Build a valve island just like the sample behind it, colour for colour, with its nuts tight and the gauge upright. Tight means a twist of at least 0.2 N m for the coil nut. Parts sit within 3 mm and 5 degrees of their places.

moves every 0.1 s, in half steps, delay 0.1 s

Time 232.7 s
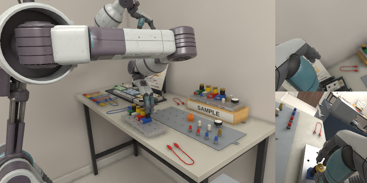C517 R507606514502600494543494410026t521535653i534581655m509581654e539513451 L514513589500600500421501438119t522514652i530370654m506370654e403525599

R500498496500386498500
R500500496500386498500e510434471
R498498496502386498500
R500496498502386500500
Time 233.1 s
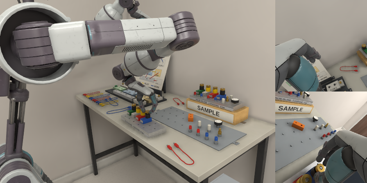C517 R507606514506600497592493462026t521535653i534581655m509581654e541503448 L514513589500600500421500438119t522514652i530370654m506370654e403525599

R500500496502386500500
R500498496502386502500e521436400
R500498496502388502500
R502498496502390502500
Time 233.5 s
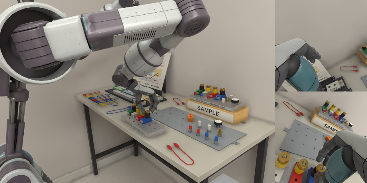C517 R506606514506600502586493551026t521535653i534581655m509581654e545487427 L514513589501600500421501438119t522514652i530370654m506370654e403525599

R502498496502394502500e515484367
R502498494502400504500e512516363
R504500494502408504500e508524387
R506498498502420504500e501506432
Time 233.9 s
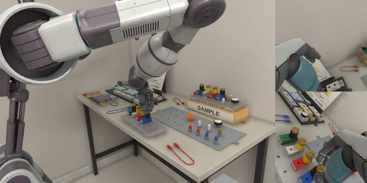C517 R506606514504600505536494593026t521535653i534581655m509581654e547485409 L514513589501600500421501438119t522514652i530370654m506370654e403525599

R504498502502440504500e498490474
R502498504502470502500
R500500502502492502500
hold
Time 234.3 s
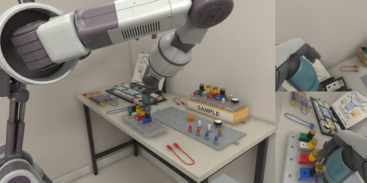C517 R507606514500600507493494600026t521535653i534581655m509581654e547485401 L514513589500600500421500438119t522514652i530370654m506370654e403525599

hold
hold
hold
hold
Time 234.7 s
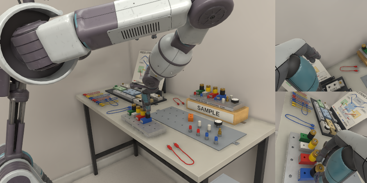C517 R507605514500600507493493600026t521535653i534581655m509581654e547485400 L514513588501600500421501438119t522514652i530370654m506370654e403525599

hold
hold
hold
Rt500502500i500499500
R500502500500504500500t500505500i500495500m500496501e501516490
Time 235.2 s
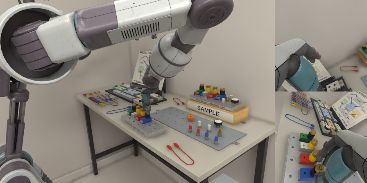C517 R507605514500600507493493600026t521535653i534581655m509581654e547485400 L514513589501600500421501438119t522514652i530370654m506370654e403525599

R498502500500520500500t500505500e507556463
R498500500500540500500t500505500i500495500m500495500e508596449
R498502496500562500500t500503499i500500499m500500499
R500498500500580498500t501505498i500499499m500499498
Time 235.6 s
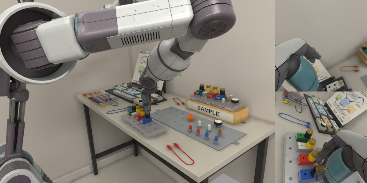C517 R506606514500600506508494599019t521538654i534576655m509577655e548495395 L514513589500600500421500438119t522514652i530370654m506370654e403525599

R498500502500592498500t501508497i499497499m499497498e505576546
R496500504502596498500t501508498i499495499m499496499e504552586
R498500504502598496500e500538612
R500500504500604496500
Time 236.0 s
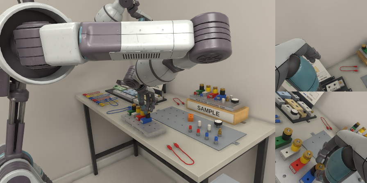C517 R506606514503600505572494569016t521540653i534577654m509577654e549513407 L514513589500600500421501438119t522514652i530370654m506370654e403525599

R500500504498610496500t501508498i499495499m500497499
R500500504496612496500t501509498
R500500504496610496500e470548618
R500502504496610498500e472488620
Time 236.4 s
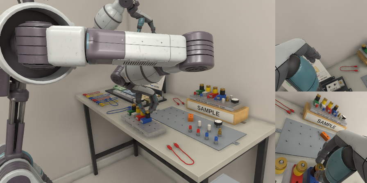C517 R506606514505600502600495507016t521539653i534576654m509575654e546524425 L513513589500600500421501438119t522514652i530370654m506370654e403525599

R500502504496610498500e472434618
R502500504496612498500e472406608
R504498502496614498500e472412584
R504498502496616498500e485466543
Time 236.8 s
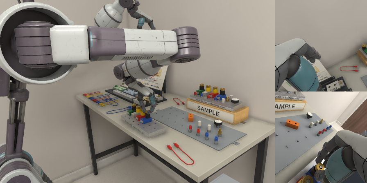C517 R506606514504600496567495426016t521540653i534576654m509575653e539511451 L514513589500600500421501438119t522514652i530370654m506370654e403525599

R506498502498616500500
R506500500498614502500
R506498498498614502500e513532459
R504500498500616502500
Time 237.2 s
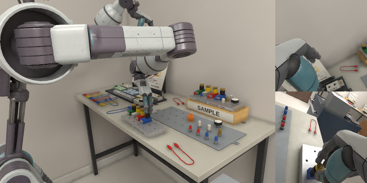C517 R506606515501600494500494400016t520540653i534576655m509575654e540515450 L514513589500600500421501438119t522514652i530370654m506370654e403525599

R504500498500616500500
R504500496500616502500
R504500496500616502500e527514394
R504500496502616502500m500499500
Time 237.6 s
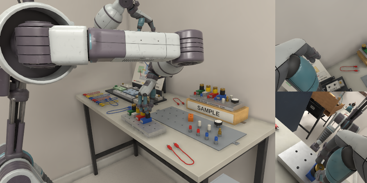C517 R507606514495600495419494442016t520539653i534576654m509575653e545521430 L514513589501600500421501438119t522514652i530370654m506370654e403525599

R502500496502616502500
R502500494504616502500
R500500494504614502500e506490365
R500500496504600502500
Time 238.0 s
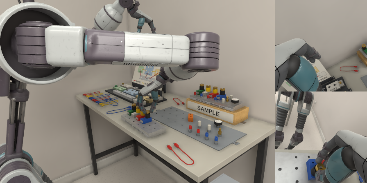C517 R507606514494600499401495511016t520540653i534576654m508576654e548521410 L514513589501600500421501438119t522514652i530370654m506370654e403525599

R498500498504584502500
R498500498504576502500
R498500498504566500500
R498500498504556500500
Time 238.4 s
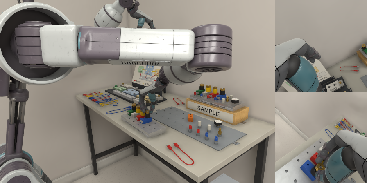C517 R507606514495600503428494569016t520540653i534576655m508576654e548516392 L514513589501600500421501438119t522514652i530370654m506370654e403525599

R498500500502548500500t503508498i499494498e501456482
R498498500502530502500
hold
R498500500502502500500
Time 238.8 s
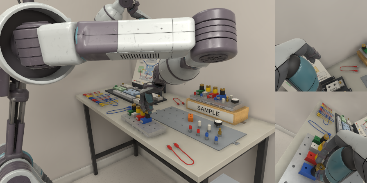C517 R507606514497600505455494589016t520540653i534576654m508577654e548509387 L514513589500600500421501438119t522514652i530370654m506370654e403525599

hold
Rt502507498i499496498
Rt502504499i499497499m500499500
Rt501502500i500499500
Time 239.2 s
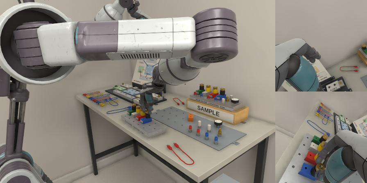C517 R507606514497600506456493589016t520540653i534576654m508576654e548509387 L514513589500600500421501438119t522514652i530370654m506370654e403525599

R500500502500496500500t500501500i500500501m500501500
R500500502500480500500t501500500i500501500e500522502
R500500502500462500500t500500499m500501500e498544504
R502502502500446500500t500499500i500502500m500501500e497566512
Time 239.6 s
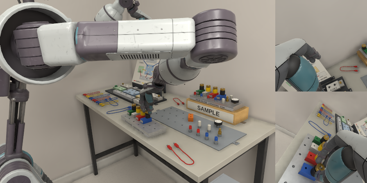C517 R506606514497600506450493586018t520538653i534577655m508577654e548510388 L514513589501600500421501438119t522514652i530370654m506370654e403525599

R504500502500432500500t500498500i500503500m500503500e498568532
R502502502498424502500t500497500i500503500
R500500504498412500500t500498500
R500498506498398500500
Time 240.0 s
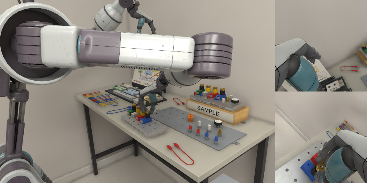C517 R507606513494600504417493555023t520536653i534579654m508580654e548523394 L514513589500600500421501438119t522514652i530370654m506370654e403525599

R500500504498388500500t501500500i500501500m500501500
R500500504496386500500
R498500506496386498500e484482640
R498500506496386496500t500499500e479464634
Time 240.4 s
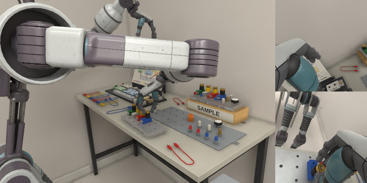C517 R507606514492600500405492470025t521535653i534581654m508581654e546525424 L514513589500600500421501438119t522514652i530370654m506370654e403525599

R498498504498384496500
R498500500498384496500
R498500500496386496500e476488580
R498498502498386496500
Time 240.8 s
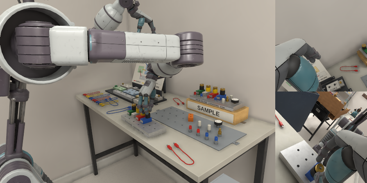C517 R506606514495600496450494414026t521535653i534581654m508581654e543521440 L514513589500600500421500438119t522514652i530370654m506370654e403525599

R498500500498386496500
R498500500500386496500
R498498500500386496500e494448523
R498498498500386496500
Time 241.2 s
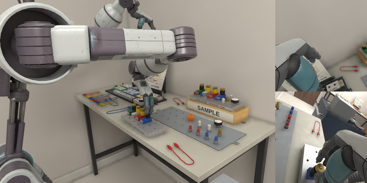C517 R506606514500600494529494405026t521534653i534581654m508581654e540516450 L514513589500600500421500438119t522514652i530370654m506370654e403525599

R500496498502386496500
R502500498502386498500
R502498498502386498500e513430461
R502498496502386500500
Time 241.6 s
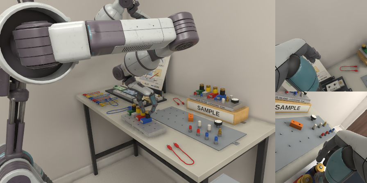C517 R506606514506600497594493467026t521535653i534581654m508581654e541500446 L514513589501600500421501438119t522514652i530370654m506370654e403525599

R500496496502386500500
R500496498502384500500e519436402
R500496498502386502500
R502498496502390502500e514448385
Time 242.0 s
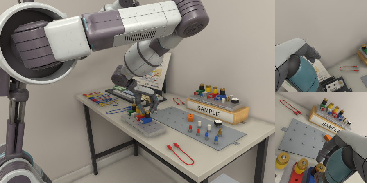C517 R506606514507600502587493548026t521535653i534581654m508581654e545487429 L514513589501600500421501438119t522514652i530370654m506370654e403524599

R502500494502394504500e515478371
R502498496502400504500e516514360
R506496498504406504500e509526379
R506498498504416504500e502510422
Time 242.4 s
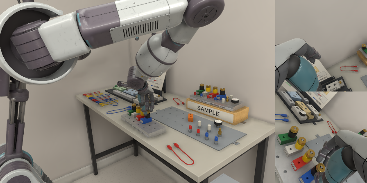C517 R506606514504600504539495592026t521535653i534581654m508581654e547484410 L514513589501600500421501438119t522514652i530370654m506370654e403525599

R504498500502434504500e498490466
R502496504502464504500
hold
hold
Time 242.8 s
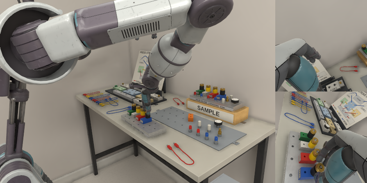C517 R507606514500600507493494600026t521535653i534581654m508581654e547484401 L514513589501600500421501438119t522514652i530370654m506370654e403525599

hold
R502500498
hold
Rt500504500i500497500m501496500
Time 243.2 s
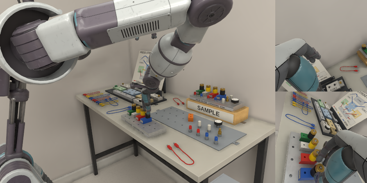C517 R507606514499600507493493600026t521535653i534581654m508581654e547484401 L514513589501600500421501438119t522514652i530370654m506370654e403525599

R498500500500502500500i500496500m501495500e502512494
R498500502500516500500t500504500i500496500m500495500e508548469
R498502500500532500500t500504500i500496500m500496500e510588449
R500500498500556500500t501502500i500500499m500499500
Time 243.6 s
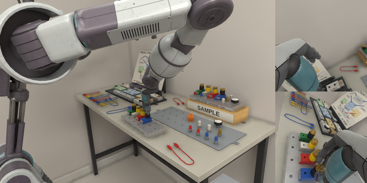C517 R506606514500600507498493600020t521537653i534577654m509577655e548488399 L514513589501600500421501438119t522514652i530370654m506370654e403525599

R500500498500578498500t502506498i500499499m500498498
R498500500502590498500t502509497i499498499m499496497e504584532
R496500504502594496500t501507498i499496499
R496498504500596496500i499495499m500495499e501540604
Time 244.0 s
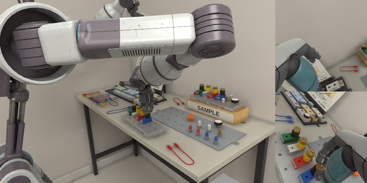C517 R507606513502600506547494588017t522540652i534578654m509576654e549507396 L514513588500600501421501438119t522514652i530370654m506370654e403525599

R498498504500602496500m500496499
R498500504500608496500t500507498e483550634
R498502504498612496500t500509498
R498500504496612496500e472562616
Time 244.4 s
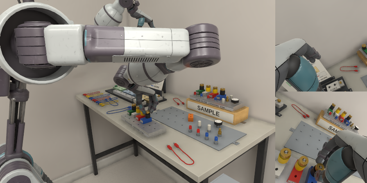C517 R506606514505600503597494523016t521539653i534576654m509575654e546521424 L514513589500600500421501438119t522514652i530370654m506370654e403524599

R498502504496610498500e472514616
R500500504496608498500e474452618
R502498504496610498500e472410612
R502500502496614498500e471402594
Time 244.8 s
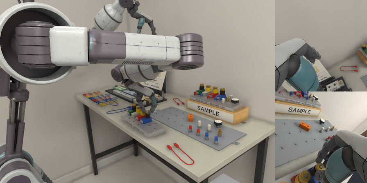C517 R506606514505600499589495455016t521540653i534576654m509575654e543521441 L514513589500600500421501438119t522514652i530370654m506370654e403525599

R504498502496616498500e480446556
R506498502496616500500
R506500500498616502500e507536483
R506498498500616502500
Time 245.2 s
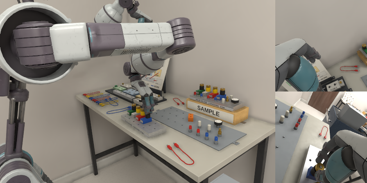C517 R506606514501600494517493402016t521540653i534576654m509575654e539513451 L513513589500600500421500438119t522514652i530370654m506370654e403525599

R504498498500614500500
R504500498498614500500
R504500496500616502500e524520414
R504498496502616502500
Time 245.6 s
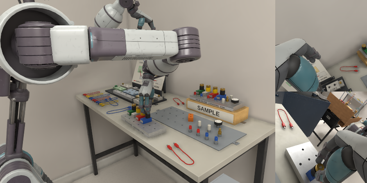C517 R507606514498600494447494416016t520539653i534576654m509575654e542518442 L514513589501600500421501438119t522514652i530370654m506370654e403525599

R504498496502616502500
R502500494502616502500
R502498494502616502500e516500364
R500500494504616502500
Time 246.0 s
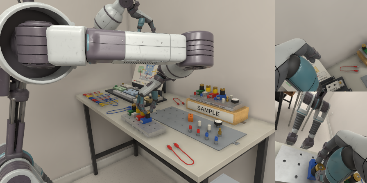C517 R507606514495600498402494484016t519539653i534576654m509575654e547521419 L514513589501600500421501438119t522514652i530370654m506370654e403525599

R500498496504606502500
R500498496504588502500
R498500496504578502500
R498500498504570502500e498458446
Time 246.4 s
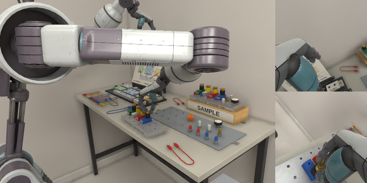C517 R507606514495600502417495556016t519540653i534576654m509576654e548518396 L514513589501600500421501438119t522514652i530370654m506370654e403525599

R498498498504558500500t504508498i499496499
R498498498502550500500
R496498498502534500500
R496498498502516500500
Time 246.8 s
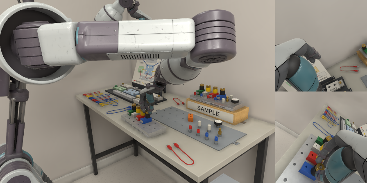C517 R507606514497600505449494586016t520540653i534576654m509576654e548508389 L514513589501600500421501438119t522514652i530370654m506370654e403525599

hold
R498498500
Rt502507498
Rt501504499i500498499m500498499
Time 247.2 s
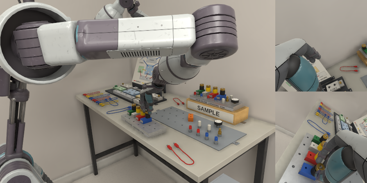C517 R507606514497600506456494589016t521540653i533576654m509575654e548506389 L514513589500600500421501438119t522514652i530370654m506370654e403525599

R498498500502498500500t499500500i500501500m500501500
R498500500500486500500t500499500e500522496
R500500500500468500500i500501500m500501500e500546498
R502502500500454500500t501500500i500501500m500501500
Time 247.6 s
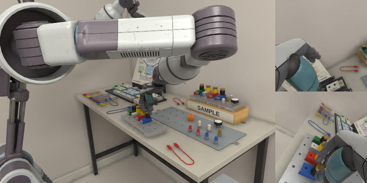C517 R506606514497600506449494586019t520538653i533577654m509577654e548511388 L514513589501600500421501438119t522514652i530370654m506370654e403525599

R502500502500442500500t501499500i500502500m500502500
R502498504500432502500t500498500i500502500m500503500
R500500504498424502500
R500502504498408500500t500498500i500501500
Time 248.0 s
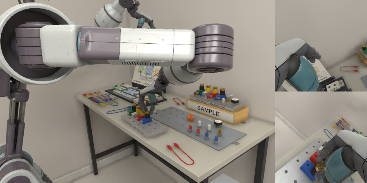C517 R507606514495600505421493561021t521537653i533579654m509579654e548518393 L514513589501600500421501438119t522514652i530370654m506370654e403525599

R500500504498392498500i500501500e497510625
R498502506498384498500t501499500i500501500e492490643
R499500508496380498500m500501500
R498502504496380496500
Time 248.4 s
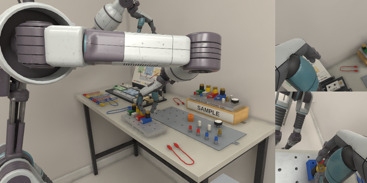C517 R507606514493600502401493491025t521535653i533580654m509580654e548521415 L514512589501600501421501438119t522514652i530370654m506370654e403524599

R498500504496380496500i500501500e473482628
R500498502496380496500
R498500502498380494500
R498502502498382494500e475464578
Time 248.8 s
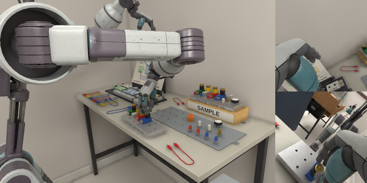C517 R506606514494600496444493418026t521535653i533581654m509581654e543518440 L514513589500600500421501438119t522514652i530370654m506370654e403525599

R498500502500380494500
R500500500500380494500
R500498498500380494500e490448527
R500498498500380496500
